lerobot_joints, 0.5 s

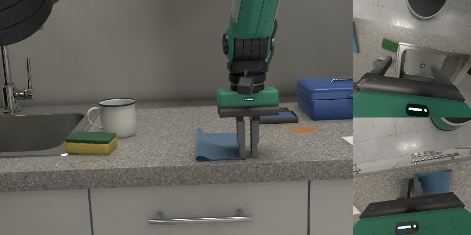R joints -45 127 0 96 122 -42 6, 510 -560 924, -1 0 -100, -2 100 0, 12. L joints 101 3 -84 79 100 -99 77, 569 -103 1181, 0 0 -100, 0 100 0, 110. Torso joints 692. Camera -448 -442 1221, 97 2 -23, 1 -100 -4
{"right_j1.pos": -45.4, "right_j2.pos": 126.8, "right_j3.pos": 0.0, "right_j4.pos": 95.6, "right_j5.pos": 121.7, "right_j6.pos": -41.7, "right_j7.pos": 5.7, "right_grip.pos": 11, "left_j1.pos": 101.4, "left_j2.pos": 3.1, "left_j3.pos": -84.1, "left_j4.pos": 78.6, "left_j5.pos": 99.9, "left_j6.pos": -98.5, "left_j7.pos": 76.9, "left_grip.pos": 100, "t1.pos": 691.9}

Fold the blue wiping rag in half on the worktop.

{"right_j1.pos": -39.3, "right_j2.pos": 125.8, "right_j3.pos": -1.4, "right_j4.pos": 95.3, "right_j5.pos": 122.5, "right_j6.pos": -46.7, "right_j7.pos": 3.5, "right_grip.pos": 37, "left_j1.pos": 101.5, "left_j2.pos": 3.2, "left_j3.pos": -84.0, "left_j4.pos": 78.8, "left_j5.pos": 99.9, "left_j6.pos": -98.5, "left_j7.pos": 77.0, "left_grip.pos": 100, "t1.pos": 691.7}
